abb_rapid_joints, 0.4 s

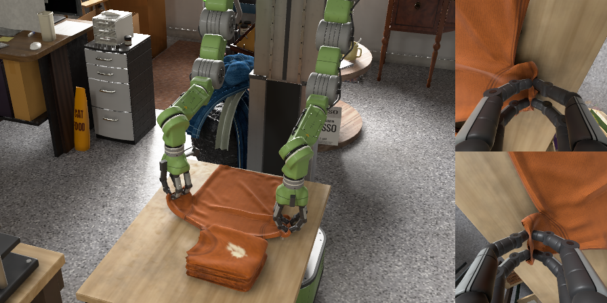R joints -1 15 7 69 145 109 85, 529 -189 43, 1 0 -100, 48 88 0, 0, tips 19 -8 144, 18 7 143, -18 7 144, -18 -8 143. L joints -2 16 9 59 32 -101 -42, 530 177 14, 0 -2 -100, -25 97 -2, 0, tips 19 9 144, 18 -6 143, -18 -8 144, -18 7 143. Torso joints 829. Base. Camera 1818 423 1024, -82 -28 -50, -33 94 1
T_ROB_R: MoveAbsJ [-1.1,15.1,6.8,68.5,144.8,109.3,84.8], vmax, fine, tool0;
T_ROB_R: g_MoveTo 0.0;
T_ROB_R: Set_thumb [18.6,-8.3,144.4];
T_ROB_R: Set_index [18.4,6.7,142.8];
T_ROB_R: Set_middle [-18.4,7.4,143.5];
T_ROB_R: Set_ring [-18.4,-8.4,143.4];
T_ROB_L: MoveAbsJ [-2.0,15.9,8.8,59.0,32.2,-100.6,-42.3], vmax, fine, tool0;
T_ROB_L: g_MoveTo 0.0;
T_ROB_L: Set_thumb [18.5,9.0,144.3];
T_ROB_L: Set_index [18.4,-5.6,142.6];
T_ROB_L: Set_middle [-18.4,-8.3,143.8];
T_ROB_L: Set_ring [-18.4,7.2,143.5];
Set_torso [828.9];
Set_base [0.0,0.0,0.0];

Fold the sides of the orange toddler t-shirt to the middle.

T_ROB_R: MoveAbsJ [-4.2,13.7,9.8,71.0,141.7,115.4,77.3], vmax, fine, tool0;
T_ROB_R: Set_thumb [18.6,12.3,133.0];
T_ROB_R: Set_index [18.4,-20.7,126.4];
T_ROB_R: Set_middle [-18.4,-21.6,126.0];
T_ROB_R: Set_ring [-18.4,21.0,125.5];
T_ROB_L: MoveAbsJ [-0.7,15.8,8.9,58.9,34.7,-100.8,-43.8], vmax, fine, tool0;
T_ROB_L: Set_thumb [18.5,-11.7,133.0];
T_ROB_L: Set_index [18.4,22.4,125.6];
T_ROB_L: Set_middle [-18.4,21.8,125.3];
T_ROB_L: Set_ring [-18.4,-21.6,125.8];
Set_base [0.1,0.0,0.0];
